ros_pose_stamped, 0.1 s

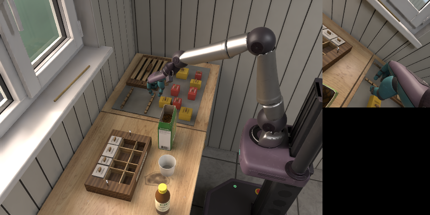R 591 -87 173, 0 0 -100, 100 3 0, 9, tips 15 29 124, 15 63 126, 6 43 74, -10 40 66, -21 39 59. Base. Camera 284 886 1052, 20 -70 -69, -96 -27 -1
pose: {position: {x: 0.5906, y: -0.0867, z: 0.1730}, orientation: {x: -0.696, y: -0.718, z: -0.002, w: 0.001}}
gripper: {position: 0.0092}
thumb: {thumb_x: 0.0152, thumb_y: 0.0290, thumb_z: 0.1245}
index: {index_x: 0.0153, index_y: 0.0632, index_z: 0.1258}
middle: {middle_x: 0.0062, middle_y: 0.0433, middle_z: 0.0739}
ring: {ring_x: -0.0099, ring_y: 0.0402, ring_z: 0.0660}
little: {little_x: -0.0211, little_y: 0.0394, little_z: 0.0594}
base: {forward: 0.0000, left: 0.0000, turn_left: 0.000}

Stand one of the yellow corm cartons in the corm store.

pose: {position: {x: 0.5691, y: -0.1624, z: 0.1624}, orientation: {x: -0.687, y: -0.727, z: -0.001, w: 0.001}}
gripper: {position: 0.0087}
thumb: {thumb_x: 0.0152, thumb_y: 0.0300, thumb_z: 0.1245}
index: {index_x: 0.0153, index_y: 0.0635, index_z: 0.1248}
middle: {middle_x: 0.0066, middle_y: 0.0435, middle_z: 0.0745}
ring: {ring_x: -0.0099, ring_y: 0.0402, ring_z: 0.0654}
little: {little_x: -0.0216, little_y: 0.0395, little_z: 0.0596}
base: {forward: 0.0000, left: -0.0001, turn_left: 0.000}
